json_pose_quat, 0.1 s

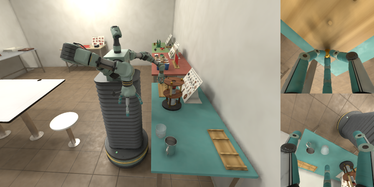R 172 -470 376, 0 0 -100, 0 100 0, 142, tips 0 -82 147, 71 41 147, -71 41 147. L 450 581 30, 0 0 -100, -20 -98 0, 10, tips 0 15 144, 11 -7 143, -11 -5 143. Base. Camera 303 -1150 867, -8 86 -50, 100 7 -4
{"right": {"position": [0.172, -0.470, 0.376], "rotation": [0.001, 0.000, -1.000, 0.001], "gripper": 0.142, "thumb": [0.000, -0.082, 0.147], "index": [0.071, 0.041, 0.147], "middle": [-0.071, 0.041, 0.147]}, "left": {"position": [0.450, 0.581, 0.030], "rotation": [0.001, -0.995, 0.102, 0.001], "gripper": 0.010, "thumb": [0.000, 0.015, 0.144], "index": [0.011, -0.007, 0.143], "middle": [-0.011, -0.005, 0.143]}, "base": [0.000, 0.000, 0.000]}

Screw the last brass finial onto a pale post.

{"left": {"position": [0.450, 0.580, 0.029], "rotation": [-0.001, -0.995, 0.102, 0.002], "gripper": 0.000, "thumb": [0.000, -0.002, 0.135], "index": [-0.009, 0.006, 0.128], "middle": [0.010, 0.007, 0.128]}}
